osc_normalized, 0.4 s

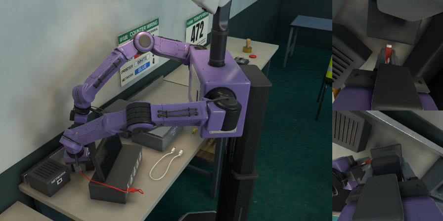R 628 -26 158, 21 0 -98, 1 -100 0, 64. L 620 78 53, 0 -29 -96, -100 -2 0, 16. Base. Camera 362 1162 992, -8 -85 -52, -100 9 1

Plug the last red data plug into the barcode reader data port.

[-0.002, 0.012, 0.025, 0.000, 0.000, 0.000, -0.16, 0.001, 0.051, -0.007, 0.000, 0.000, 0.000, 1.00, 0.000, 0.000, 0.000]
